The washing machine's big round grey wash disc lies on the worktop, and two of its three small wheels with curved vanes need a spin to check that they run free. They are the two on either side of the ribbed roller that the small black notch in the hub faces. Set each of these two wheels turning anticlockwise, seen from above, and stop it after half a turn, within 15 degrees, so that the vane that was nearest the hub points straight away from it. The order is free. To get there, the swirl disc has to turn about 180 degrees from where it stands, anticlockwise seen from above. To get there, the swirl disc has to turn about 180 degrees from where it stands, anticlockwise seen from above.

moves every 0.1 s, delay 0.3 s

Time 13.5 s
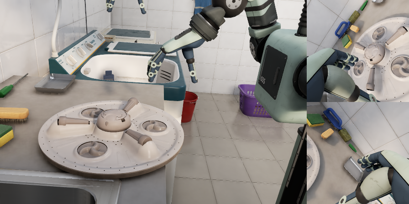C524 R483517452501600501400501504081t513490603i518589604m503589605r489590602e573476480 L514548397500600500600500490081t512510603i518412605m503411605r489410603e585479346

hold
hold
hold
hold
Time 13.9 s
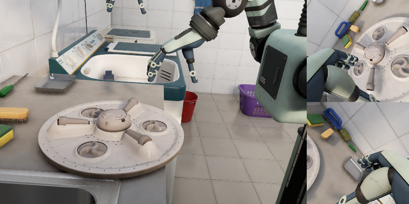C524 R483517452501600501400501504081t513490603i518589604m503589605r489590602e573476480 L514548397500600500600500490081t512510603i518412605m503410605r489410602e585479346

hold
hold
hold
hold
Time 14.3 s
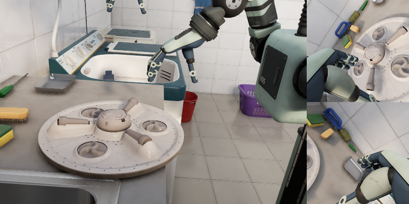C524 R483517452501600501400501504081t513490603i518589604m503589605r489590602e573476480 L514548397500600500600500490081t512510603i518412605m503410605r489410602e585479346

done
